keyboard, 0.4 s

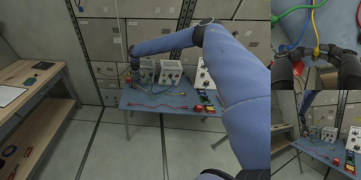R 0 692 767, 2 100 7, -46 7 -88, 12, tips 0 -17 157, 15 16 158, -15 19 159. Base. Camera 759, 0 70 72, 100 0 0

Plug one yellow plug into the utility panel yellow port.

> d19 r28 w7 i2 e16 l1 x12
